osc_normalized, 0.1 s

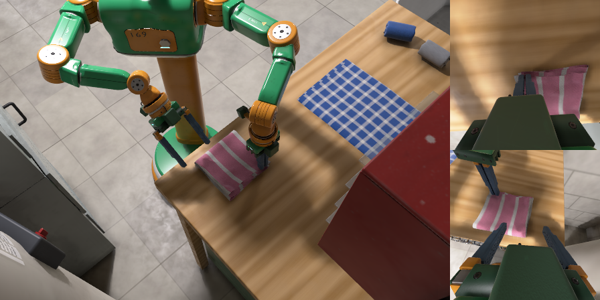R 409 133 967, 44 57 -69, 79 -61 0, 80. L 412 317 916, 4 4 -100, 70 -71 0, 3. Camera 919 276 1906, -48 -6 -87, -6 100 -3

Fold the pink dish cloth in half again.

[0.000, 0.000, 0.000, 0.000, 0.000, 0.000, -0.99, 0.000, 0.000, 0.000, 0.000, 0.000, 0.000, 0.82]
